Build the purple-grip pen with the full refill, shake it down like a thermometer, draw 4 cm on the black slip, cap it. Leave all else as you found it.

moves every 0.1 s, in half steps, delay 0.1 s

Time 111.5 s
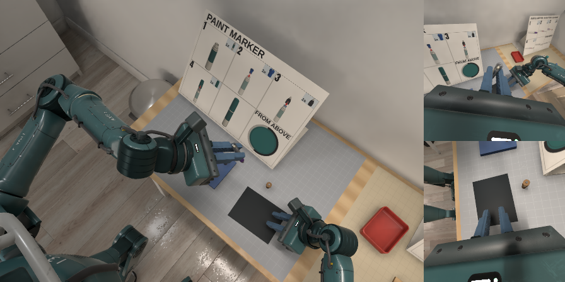C566 R540708288454582533559501580020e549662197 L516645311581553523527501404010e418641344

L538596473493496518500e548526477
L538596470493496518500
L540596469494496520500
L541596470494496520500
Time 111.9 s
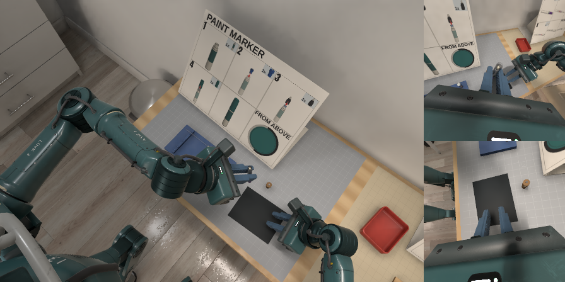C566 R540708288454582533559500580020e549662197 L524665305573565523530500404010e428647339

L541596470492496520500e551528463
R500502500 L541596470493496518500
R500518500 L535592476494496517500
R501536499500502500500 L527582482496498513500
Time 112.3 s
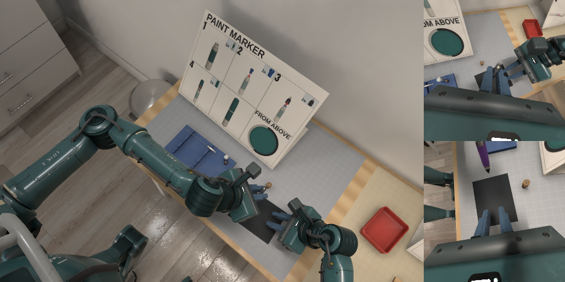C566 R540709288454582533559500580020e549663197 L532685299562575522533500405010e438654331

R500540497 L514570489
R501528499 L506556494499500501500
R500514500 L500542497
L499530499e499510499
